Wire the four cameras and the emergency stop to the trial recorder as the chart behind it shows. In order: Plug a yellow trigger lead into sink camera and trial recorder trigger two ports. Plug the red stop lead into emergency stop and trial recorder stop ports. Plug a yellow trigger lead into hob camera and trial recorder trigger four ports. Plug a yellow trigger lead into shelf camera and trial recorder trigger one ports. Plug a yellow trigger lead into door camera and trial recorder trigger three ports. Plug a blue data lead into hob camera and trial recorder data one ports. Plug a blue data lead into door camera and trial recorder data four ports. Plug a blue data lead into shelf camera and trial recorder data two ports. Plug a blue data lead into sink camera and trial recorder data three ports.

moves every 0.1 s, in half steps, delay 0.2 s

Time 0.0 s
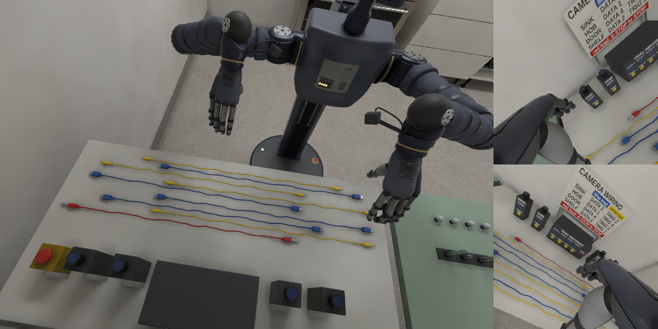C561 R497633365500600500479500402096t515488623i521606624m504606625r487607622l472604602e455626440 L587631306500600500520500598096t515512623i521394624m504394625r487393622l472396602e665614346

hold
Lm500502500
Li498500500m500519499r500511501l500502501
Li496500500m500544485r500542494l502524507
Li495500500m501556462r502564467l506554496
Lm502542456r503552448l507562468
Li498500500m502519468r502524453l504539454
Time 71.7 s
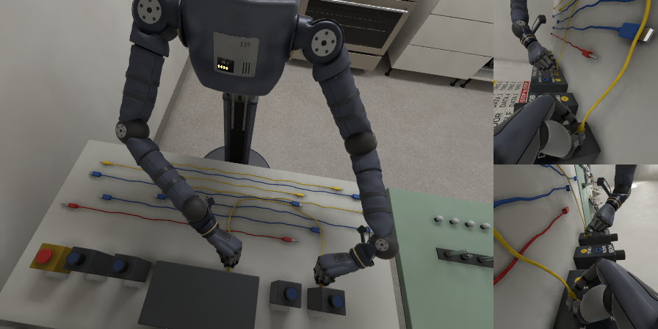C561 R499702272501576434598486486000t515538624i516557625m507545564r490543556l478541551e421652361 L573701260484577438597500476000t517460623i516442625m507455563r489457556l478458551e601649357

R497502490500496500500
R493502485500494500500
R491502482502492499500
R488502479500492500500e491460469
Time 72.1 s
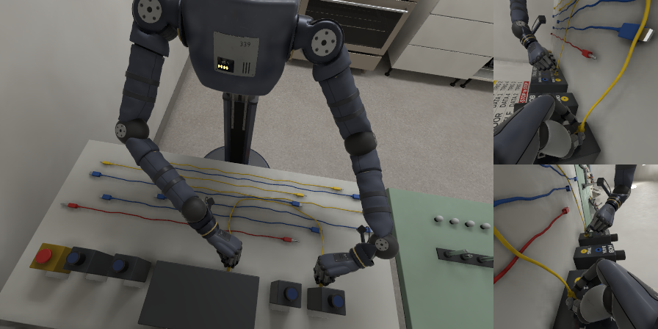C561 R500702272502576435598486487000t516538624i516557625m507545563r490543556l478541551e421651360 L573701260484577438597500476000t516461623i516442625m507455563r489457556l478458551e600649357

R488502474500492500500e495460471
R484504469499492498500e499466476
R483504468e504478482
R483502465
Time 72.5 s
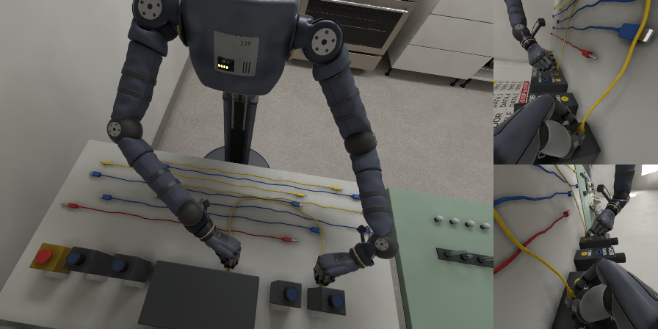C561 R499702271507576436599486494000t519538623i516557625m507545563r490543556l478541551e419644355 L573701260484577438597500476000t516461623i516442625m507455563r489457556l478458551e600649357

R485504468498502501500
hold
R488504474
hold
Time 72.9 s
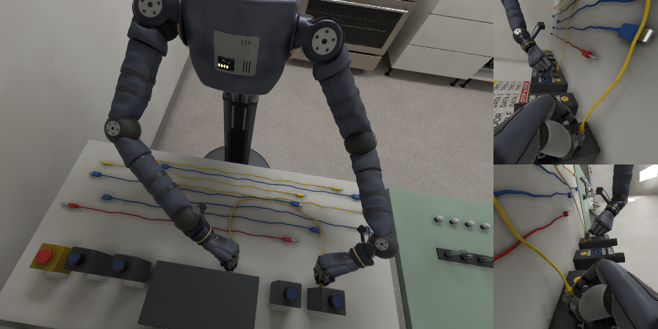C561 R499702270510576436599485497000t525540623i516557625m507545563r490543556l478541551e420641353 L573701260484577438597500476000t515461623i516442625m507455563r489457556l478458551e600649357

R490504477
R495504484
R495504484
R495504484
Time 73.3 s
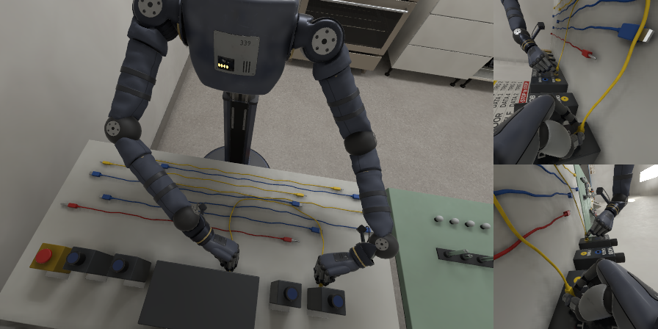C561 R499702270510576436599485497000t525540623i516557625m507545563r490543556l478541551e420641353 L573701260485577438597500476000t515461623i516442625m507455563r489457556l478458551e600649357

hold
hold
R492504483498500501500
R491502482498498501500
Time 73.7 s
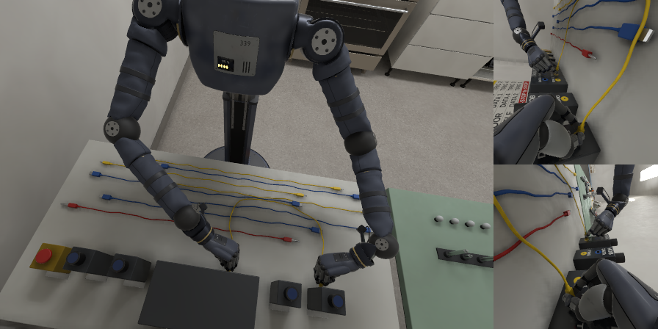C561 R499702270509576436599486497000t525540623i516557625m507545563r490543556l478541551e419641353 L573701260485577438597500476000t515461623i516442625m507455563r489457556l478458551e600649357

R490502480500496500500
R487502480500496500500
R487500480497496500500
R487500480497496500500
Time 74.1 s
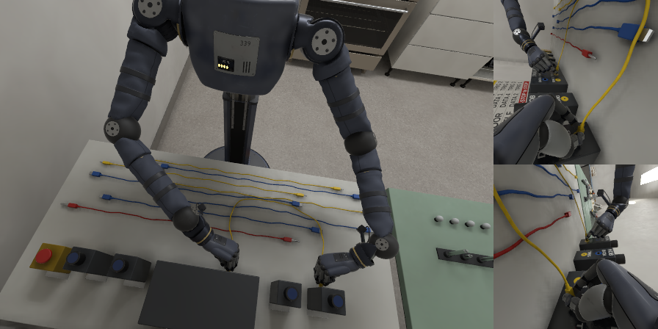C561 R499702270511576436599486501000t525540623i516557625m507545563r490543556l478541551e420642353 L573701260484577438597500476000t515461623i516442625m507455563r489457556l478458551e600649357

R486502478500496500500
R486500478500496500500
hold
Rt494531483i508463478l500501499
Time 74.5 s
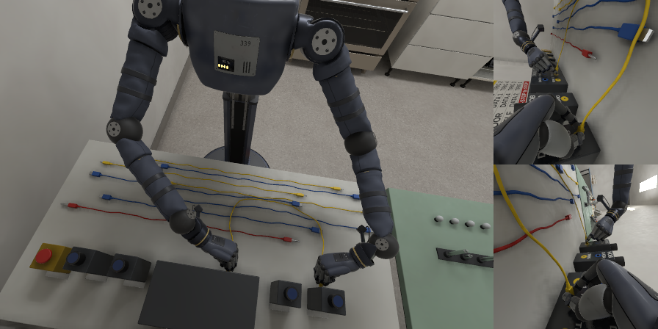C561 R499701269515576437599486506000t526541622i516557625m507545563r490543556l478541551e421643354 L573701260484577438597500476000t515460623i516442625m507455563r489457556l478458551e600649357

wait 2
R485504481
R484504479
R481504479
R481504479
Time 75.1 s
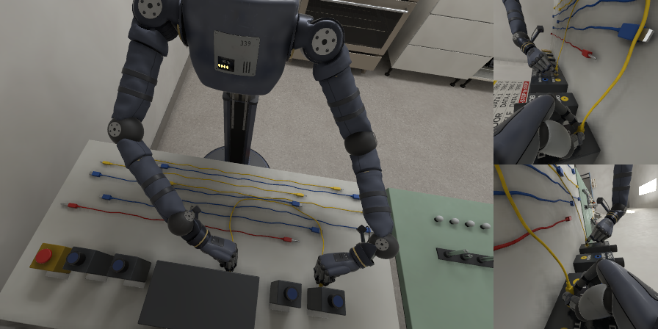C561 R498701269516576437599485507000t526542622i516558625m507545563r490543556l478542551e421644354 L573701260484577438597500476000t515460623i516442625m507455563r489457556l478458551e600649357

R480504478t493529484
R480504478
R480504478
R478504479
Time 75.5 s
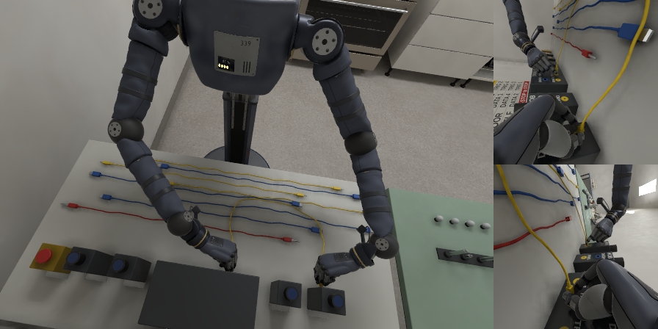C561 R498701269516576437599485508000t527543622i516559626m507545563r490543556l478542551e421644354 L573701260484577438597500476000t515460623i516442625m507455563r489457556l478458551e600649357

hold
hold
Rt492527485
hold
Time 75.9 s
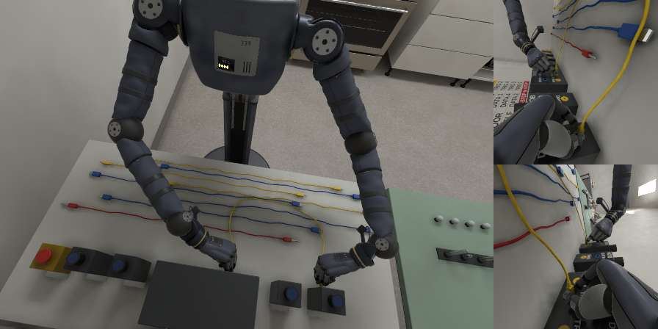C561 R498701269516576437599485508000t526543622i516560626m507545563r490543556l478542551e420644355 L573701260484577438597500476000t515460623i516442625m507455563r489457556l478458551e600649357

R480506478
hold
R479506476t495529484
Lt498469484i507537478
R478506474
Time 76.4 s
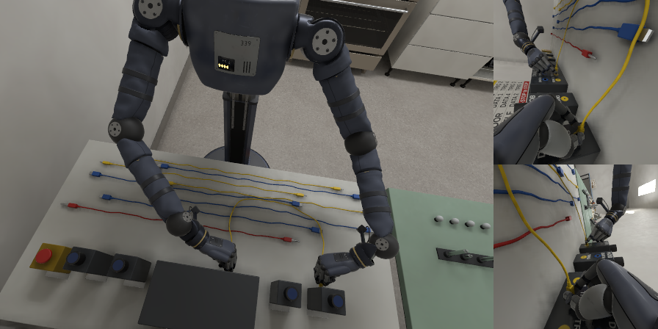C561 R498701269516576437599485508000t526543622i516560626m507545563r490543556l478542551e421644355 L573701260484577438597500476000t515460623i516442625m507455563r489457556l478458551e600649357

R478508474
hold
hold
R478508474
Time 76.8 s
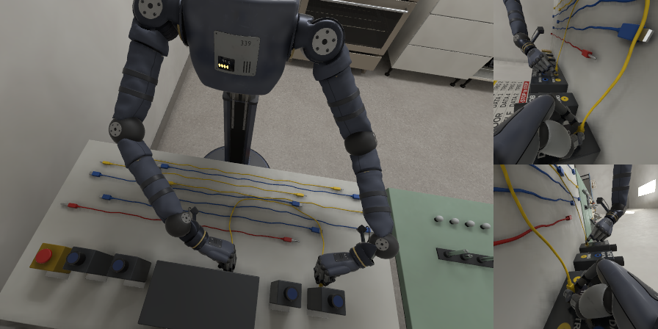C561 R497701269517576437599485508000t527546621i515562626m507545563r490543556l478542551e421644355 L573701260484577438597500476000t515461623i516442625m507455563r489457556l478458551e600649357

R476510473
R476512473
R475512471
hold
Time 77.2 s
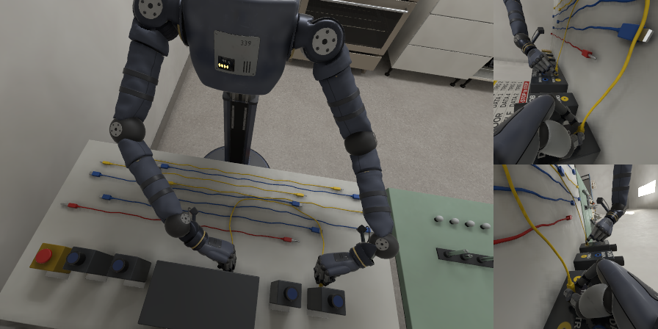C561 R497701268517576437599485508000t527547620i515563626m507545563r490543556l478542551e421645355 L573701260484577438597500476000t515461623i516442625m507455563r489457556l478458551e600649357

hold
R486508478501510512500t493521488i508459479
R492504483503516523500t492517491i507463483e491438459
R499502488504516525500t492514493i507465485e498426451
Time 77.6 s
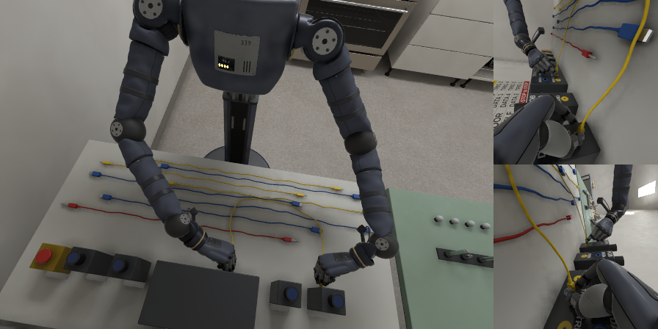C561 R497702268514576437599488507000t527548620i515564626m507545563r490543556l478542550e421643354 L573701260484577438597500476000t515461623i516442625m507455563r489457556l478458551e600649357

R501502494506514524500t492513494i506468487
R499502493504514525500t492513494i505471489
R497502490503514523500i505474490
R494502489501510514500t493514494i504475491
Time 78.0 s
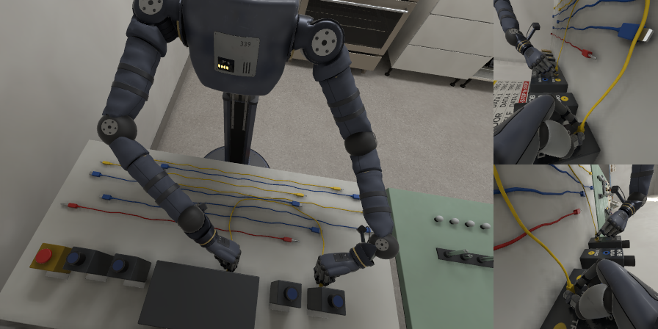C561 R498701269496578438600504499000t526544622i515562626m507545563r490543556l478542550e421633347 L573701260484577438597500476000t515461623i516442625m507455563r489457556l478458551e600649357

Ri504476491
Rt494514494
Rt497515493i500476490
Rt499515493i504477491
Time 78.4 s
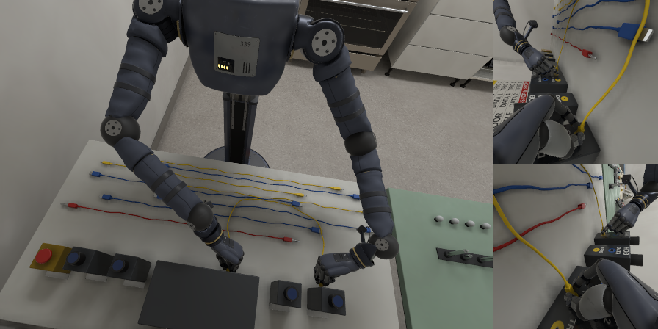C561 R498701269487578439599512495000t522543622i515562627m507545563r490543556l478542550e424632346 L573701260484577438597500476000t515461623i516442625m507455563r489457556l478458551e600649357

R499504496500500500500t500516493
Ri504478492
R496502495
hold
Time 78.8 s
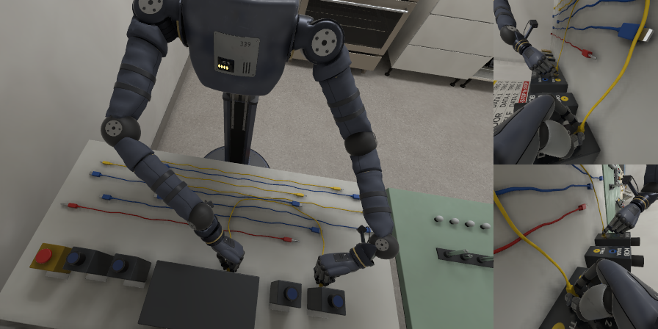C561 R498701269487578439599512495000t522542622i515561626m507545563r490543556l478542550e424632346 L573701260484577438597500476000t515461623i516442625m507455563r489457556l478458551e600649357

Rt500512495i502484495
R494502492t500504499i500494499
R491500489500502500500t500499500i500501500
Rt500498500i500502499
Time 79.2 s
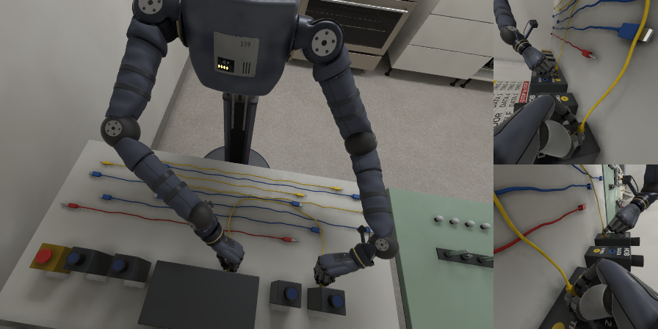C561 R498701269487578439599512495000t522542622i515562627m507545563r490543556l478542550e424632346 L573701260484577438597500476000t515461623i516442625m507455563r489457556l478458551e601649357

Rt499496500i500502499
Rt499495500i499503499
hold
Rt500498500
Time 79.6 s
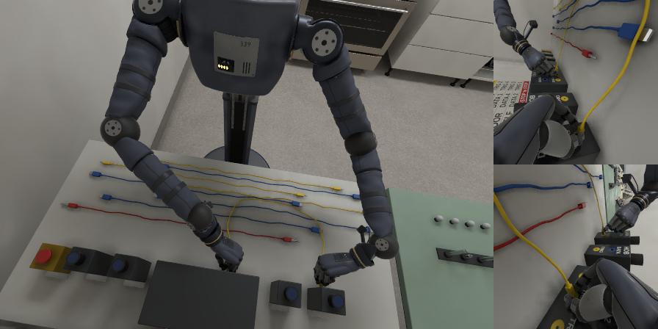C561 R497701268487578438599512494002t522539623i515566626m507545563r490543556l478542550e424632346 L573701260484577438597500476000t515461623i516442625m507455563r489457556l478458551e600649357

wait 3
R496504495
hold
R502504503499506493500
R509506511497510487500
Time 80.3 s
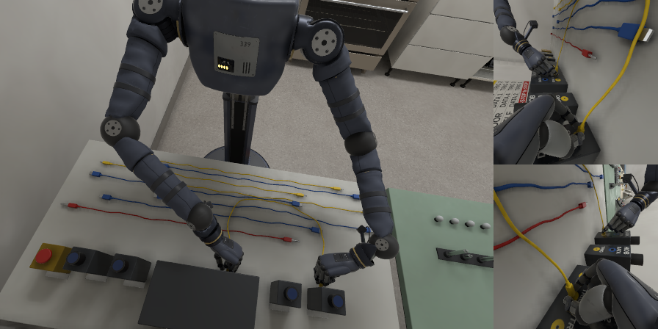C561 R497701268487577438599513494005t522536623i515568626m507545563r490543556l478542550e424632346 L573701260484577438597500476000t515461623i516442625m507455563r489457556l478458551e600649357

R511508517495510484500t499499500i500499500m500500502r500499501l500499501
R509506515495508484500t496497501i500498500m500501504r500498504l501497503
R507504509497506490500t496496502i501497500m500499506r500499504l501498505
Rt497497501
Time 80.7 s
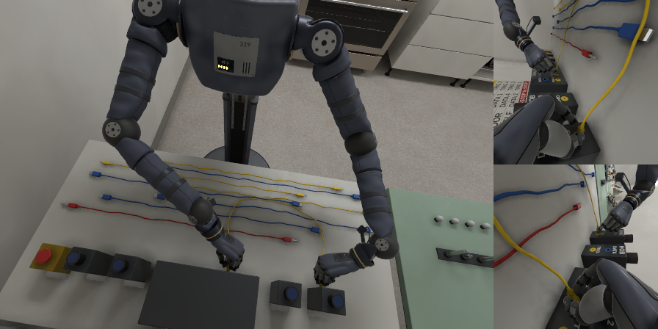C561 R499702272490577437599502487006t521535623i515567626m507545564r490542557l478541552e421639351 L573701260484577438597500476000t515461623i517442625m507455563r489457556l478458551e601649357

Rm500498504r500500502
Rt498499500m499499503r500500502l500500502
R498504497500498500500t497503500i500494499m499500505r500499506l500499504
R498504497500490500500i500493499r500499505
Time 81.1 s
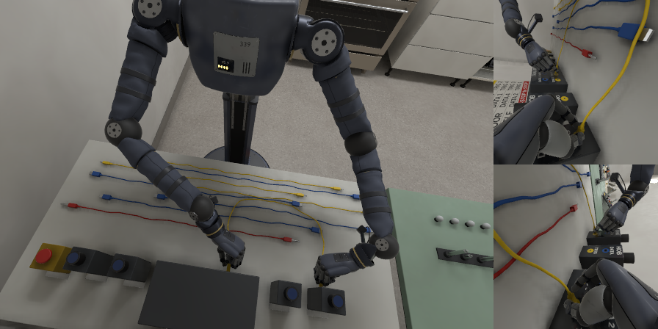C561 R500702272491576436599500486006t518532624i516565626m507543570r490541561l479540556e421641352 L573701260484577438597500476000t515461623i517442625m507455563r489457556l478458551e601649357

R495504496500486500500m500500503
R495502496500488500500t499498500i500495500
R498502497502490499500t500499500i500501500
R498502497t500506498i501494498m500500499r500500499
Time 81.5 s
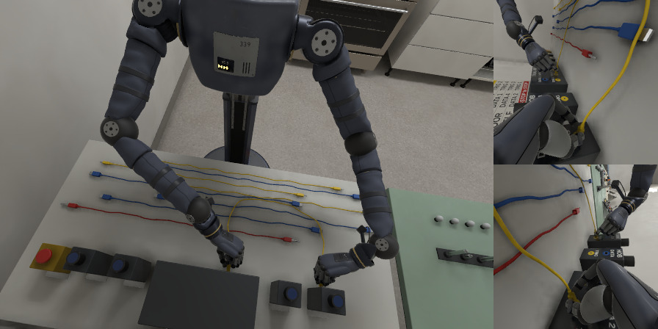C561 R499702272496576435600500494002t515534624i516559625m506543574r490540566l479539559e419636350 L573701260485577438597500476000t515461623i517442625m507455563r489457556l478458551e601649357

Rt501514496i502489495m500500497r500500497l501500498
Rt502517494i503485494
Rt502515495m500500497r500500497l501501497
Rm500500497r500500497l501500497
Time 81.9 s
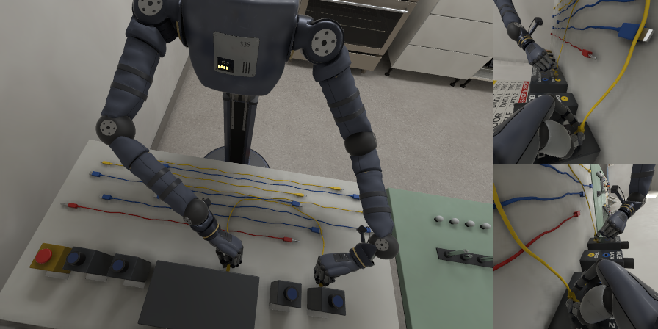C561 R499702272498576435600500496000t515536624i516557625m506544572r490540564l479539558e419634348 L573701260484577438597500476000t515461623i517442625m507455563r489457556l478458551e601649357

Rm500500497
Rt502518493i502482492m500500497r500500497l500500498
R500502497t504530486i505471485m500500497r500500497l500500498
R499502496t505535481i507466480m500500497l500500498
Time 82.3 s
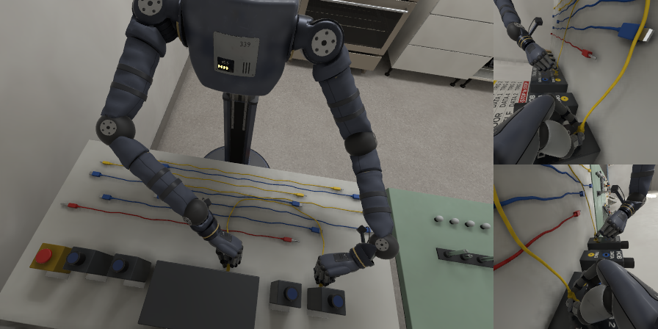C561 R499702272498576436600500496000t515536624i516557625m506544569r491540561l479539555e419634348 L573701260484577438597500476000t515461623i517442625m507455563r489457556l478458551e601649357

R499502493t505535481m500500497r499501498l500501498
R498502491t505536481m500500497r499501498
R499502488t505535481l500501499
R498502484i507466479m500501498r500501498l500501499
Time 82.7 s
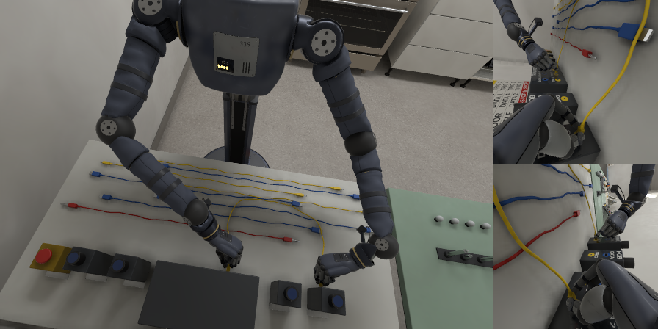C561 R499702272498577436600500496000t516537623i516556624m506544565r490540558l479540553e419634348 L573701260485577438597500476000t515461623i517442625m507455563r489457556l478458551e601649357

R495500481
R494500479 Lt499469484i507537477
Rr500502499l500501499
hold
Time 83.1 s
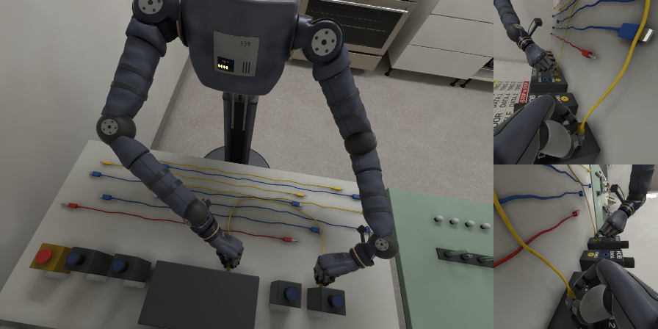C561 R500702271498577436600500496000t518537623i517556624m506545563r490541556l478541551e420632347 L573701260485577438597500476000t515461623i517442625m507455563r489457556l478458551e600649357

hold
R491502482
R488502481t501534482 L497500487
hold
R487502480
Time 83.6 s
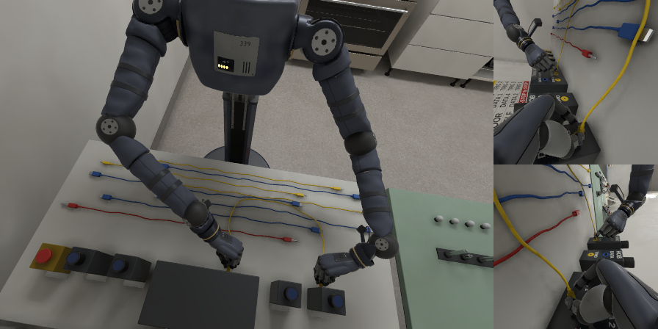C561 R499702271498577436600499496000t518538623i517556624m506545563r490543556l478542551e420632347 L573701260485577438597500476000t515461623i517442625m507455563r489457556l478458551e600649357

R486502478
R484502477
R484502477
R486504478
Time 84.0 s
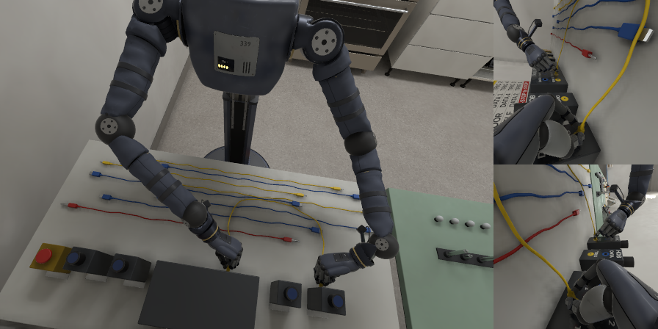C561 R499702270498577436600499497000t517538623i517557625m506545563r490543556l478542551e420631346 L573701260484577438597500476000t515461623i517442625m507455563r489457556l478458551e600649357

hold
Rt503535481
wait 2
R489502483t501519493i503481492 L499500488t499484494i503521491
R492502486t499500500i500499500 L500500490t500499500i500501500
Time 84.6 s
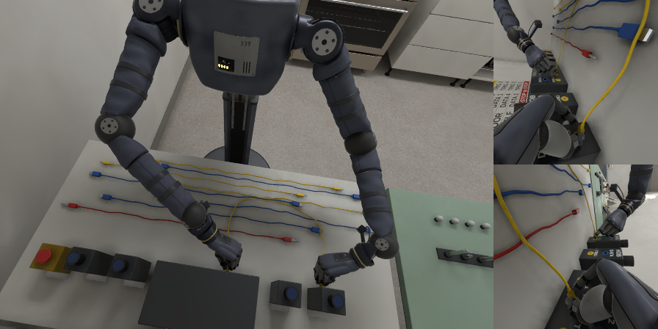C561 R499702270499577436600499497000t518538623i517557625m506545563r490543556l478542551e421630346 L573701260484577438597500476000t515461623i517442625m507455563r489457556l478458551e600649357

R497504490t500498500i500501500 L501500492t500501500i499499500
R499504493t499497500i499502500 L501502494t499502500i498497500
Rt499496500i499502499 Lt499503499i499497499
R501500502t499493500i500505499m500500502r500499502l500499501 Lt499508500i499494500m500500502r500501502l500501501
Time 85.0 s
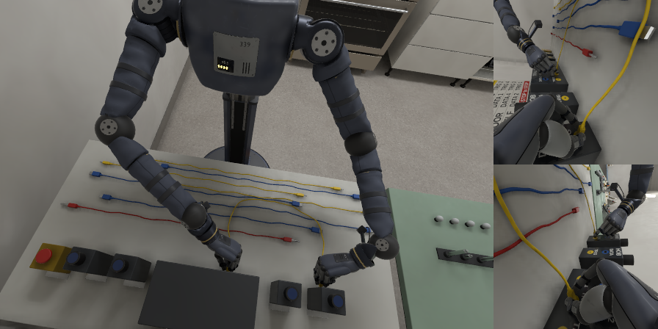C561 R498702269498577436600500496001t518536623i516560625m506545563r490543556l478542551e421632347 L573701259484576438597500476001t516463624i516439625m507455563r489457556l478458551e600649357

Rt498494501i499507500m500501504r500497503l501497503 L502498503t499509500m500503504r500502504l500500503
R501496504t498495501i499505501m500499507r500498506l500499504 L504496505i499498500m500502508r500501503l500501504
R497480510i499502501m500499504r500499504l500499503 L502480509t500503501m500501507r500501507
R491462517m500497505r500500503l501499506 L498462517500498500500l501502505
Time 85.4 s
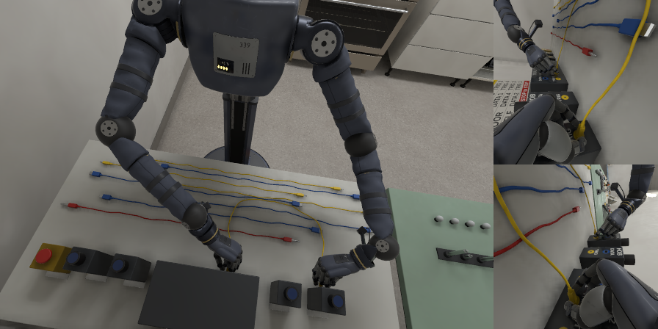C561 R499702269498577436600500496010t516530624i516565625m506545566r490541558l478540552e421632347 L573701259484576437597500476010t515470624i515434625m507457565r490459559l478459553e600649357

R468446530500506500500m500499504r500500502 L494446528500492500500l501502503
R446440542500514500500r500500502 L489438539500484500500m499500502r500500502l501501503
R427448546500522500500r500500502 L485444539500474500500
R418458544500530500500m500501502r500500502 L481460538500468500500m500500502
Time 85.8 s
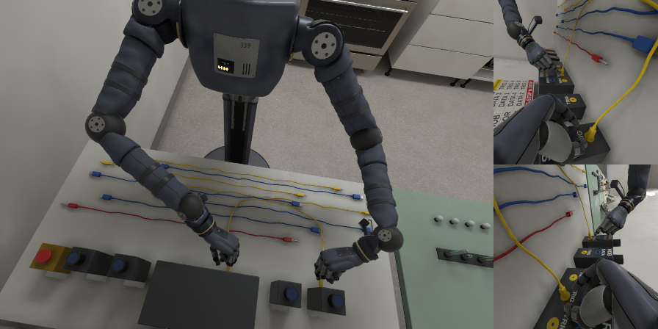C561 R494693274496577436600500493011t515528624i515566626m507543572r490541562l479539558e413632350 L573692263488577437598500480012t515472624i515434625m507457571r490459565l479461558e606648362

R409470540500534500500r500500502 L479474532500466500500m500499502r500500501l500500501
R407480537500534500500r500500502 L479484529500466500500
R404486536501534502500 L478490527500466500500
R404490536501536502500 L477492526500466503500
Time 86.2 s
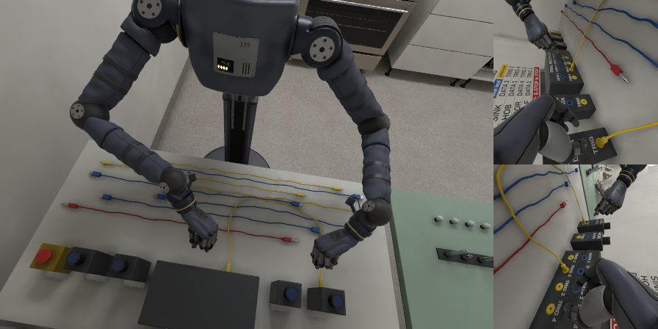C561 R472684285480576439595499468012t515528624i515566625m507544574r490540565l479539559e394636366 L569684272506577436600499507012t515472624i515434625m506457574r490459566l478461559e616646376

R404494536500536500500e453498557 L477494526500466503500
R403498535500534500500 L478498524500464500500
R402500533500534503500 L479502522500464500500
R401504532501536502500 L478504520500464500500
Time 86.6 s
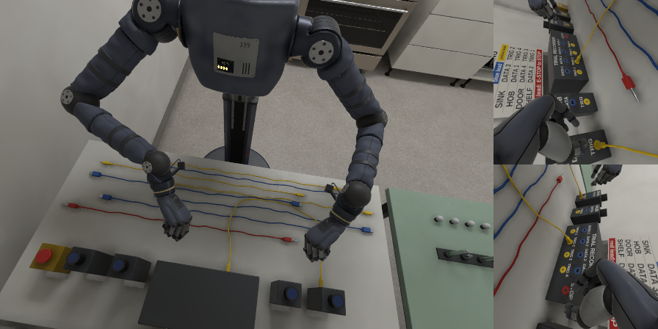C561 R451682293465577446583499444012t515528624i515566625m507544574r490540566l479539559e383636379 L565683278521577439594500533012t515472624i515434625m506457574r490459566l478461559e614651382

R402506530500536500500 L479506519500464500500
R402506530500536500500 L479508519499464498500
R402508530501534502500 L479510519499464498500
R401510529501534502500 L479512519502466499500
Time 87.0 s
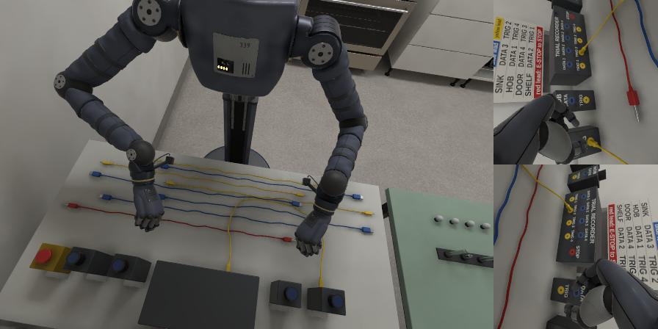C561 R431683299453577456568499426012t515528624i515566625m507544574r490540566l479539559e378635388 L561684282534577446584500554012t515472624i515434625m506457574r490459566l478461559e606659386

R401514529500536500500e478478540 L481514518502466499500
R401516529498536501500e481478535 L479516516499464498500
R402518528500536503500e485482532 L479518516499464498500
R402518528501536502500e486482528 L479518516500466500500
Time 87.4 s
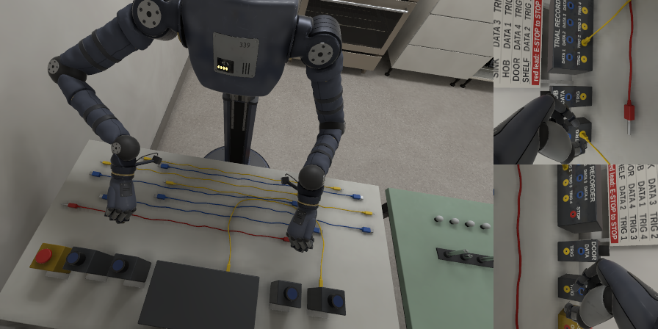C561 R409685306443577470546499411012t515528624i515566625m507544574r490540566l479539559e372631398 L557687286547577457567500574012t515472624i515434625m506457574r490459566l478461559e591669389

R401520526500536500500 L481522515502466499500
R401524526500538500500 L480524513502464499500e443514499
R403528525500536500500 L481524512499464498500e461506492
R407532524501536502500 L481528512499466498500e472504486
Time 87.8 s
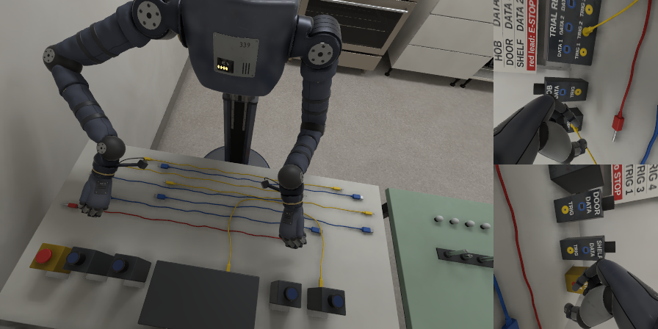C561 R387690312437577487520499402012t515528624i515566625m507544574r490540566l479539559e369627405 L553691290557577472545500589012t515472624i515434625m506457574r490459566l478461559e575675391

R416538522501536502500 L483534511500468500500e477502483
R428540518500532500500 L486534508500472500500e485500481
R449538512500518500500 L491534507500482500500e502496483
R472534509500506500500 L495532504500492500500e515494486
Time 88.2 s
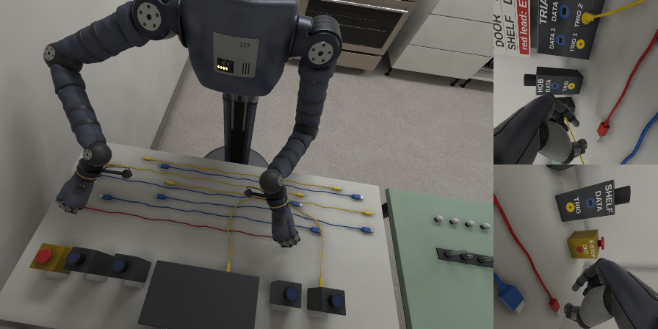C561 R367698318436577505493500400012t515528624i515566625m507544574r490540566l479539559e368627407 L550698293563577487521500598012t515472624i515434625m506457574r490459566l478461559e568676389

R489520506 L500520503e513496490
hold
L501500502500500500500
L500500500
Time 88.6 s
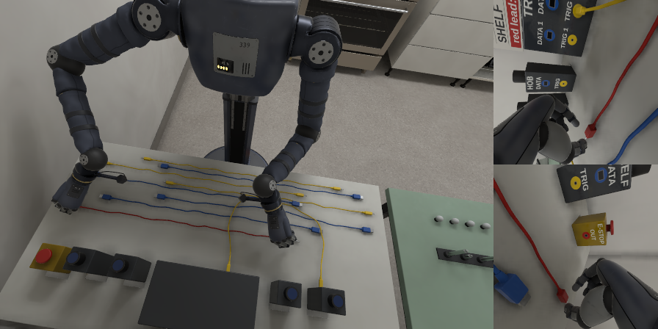C561 R361704320436577508487500401012t515528624i515566625m507544574r490540566l479539559e369629407 L549703294564576490515500599012t515472624i515434625m506457574r490459566l478461559e569676386

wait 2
R500498500 L500500500
R500496500 L498500501
R500496500
hold
